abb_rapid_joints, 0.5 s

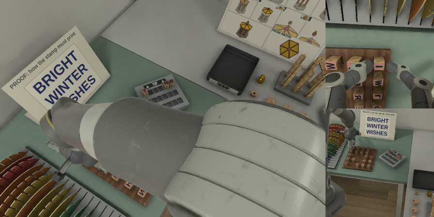R joints -38 46 -10 92 -1 45 -18, 594 311 35, 6 3 -100, 87 48 7, 25, tips 0 -25 176, 30 125 157, 0 23 178, -30 125 157. Torso joints 756. Camera 310 263 749, 40 -28 -87, -51 -86 5
MoveAbsJ [-37.7,46.0,-10.2,92.0,-0.5,45.4,-18.3], vmax, fine, tool0;
g_MoveTo 24.6;
Set_thumb [0.0,-25.3,175.6];
Set_index [30.3,124.5,157.0];
Set_middle [0.0,22.5,178.2];
Set_ring [-30.3,124.5,156.8];
Set_torso [755.7];

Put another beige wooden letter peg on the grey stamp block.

MoveAbsJ [-37.7,45.9,-10.2,92.0,-0.5,45.3,-18.3], vmax, fine, tool0;
g_MoveTo 2.6;
Set_thumb [0.0,-15.1,172.1];
Set_index [30.3,120.5,161.0];
Set_middle [0.0,6.7,172.9];
Set_ring [-30.3,119.8,161.7];
